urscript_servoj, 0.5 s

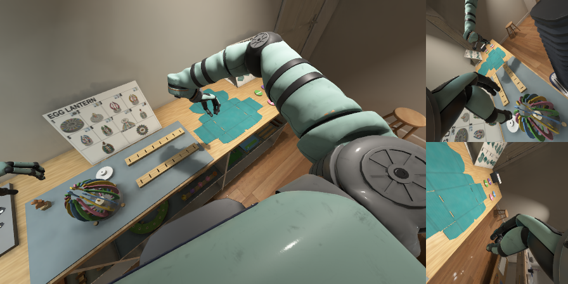R joints 93 34 -108 73 -137 127 -103, 487 -233 257, -36 -16 -92, 26 -96 7, 9, tips 13 28 105, 17 50 105, 4 50 105. L joints 18 86 -15 104 141 -83 -30, 382 365 335, 0 -2 -100, -34 94 -2, 46, tips 12 -10 104, 18 -69 106, 3 -69 106. Torso joints 447. Base. Head -25 55. Camera 59 -31 708, 52 -24 -82, -42 -91 0
servoj([1.6212, 0.5926, -1.8929, 1.2676, -2.3885, 2.2106, -1.8043]) # right
rq_move(227) # right
set_thumb([0.013, 0.028, 0.105]) # right
set_index([0.017, 0.050, 0.105]) # right
set_middle([0.004, 0.050, 0.105]) # right
servoj([0.3229, 1.4947, -0.2553, 1.8097, 2.4668, -1.4446, -0.5322]) # left
rq_move(109) # left
set_thumb([0.012, -0.010, 0.104]) # left
set_index([0.018, -0.069, 0.106]) # left
set_middle([0.003, -0.069, 0.106]) # left
set_torso([0.447])
set_base([0.000, 0.000, 0.0000])
set_head([-0.4377, 0.9589])

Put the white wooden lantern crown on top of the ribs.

servoj([1.6216, 0.5882, -1.8943, 1.2620, -2.3880, 2.2118, -1.8071]) # right
set_middle([0.003, 0.051, 0.105]) # right
servoj([0.3228, 1.4929, -0.2554, 1.8056, 2.4676, -1.4459, -0.5351]) # left
rq_move(108) # left
set_thumb([0.013, -0.010, 0.104]) # left
set_base([-0.003, -0.008, -0.0858])
